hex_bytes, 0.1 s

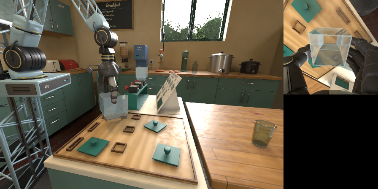R -161 197 633, 1 100 0, -49 1 87, 90, tips 0 -60 176, 30 53 178, 0 53 178, -30 53 178. Base. Camera 394, 0 28 96, 100 -1 0

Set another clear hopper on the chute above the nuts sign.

7D582D6F08017FE83981E800800800800800800800800800800800800800800800
